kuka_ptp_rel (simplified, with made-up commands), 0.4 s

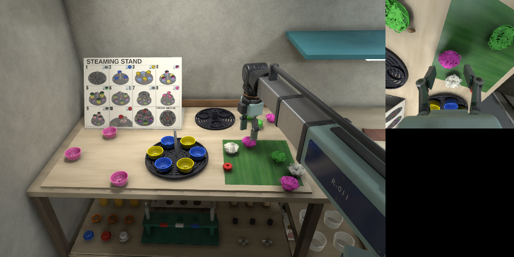R joints 57 89 116 130 1 -89 -102, 439 -589 880, 1 1 -100, -70 71 0, 61. Torso joints 630. Base. Camera 272 268 1456, 35 -76 -55, -91 -40 -3

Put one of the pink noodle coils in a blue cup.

PTP_REL {A1 0.15, A2 -0.53, A3 0.6, A4 0.6, A5 0.01, A6 0.53, A7 -0.15}
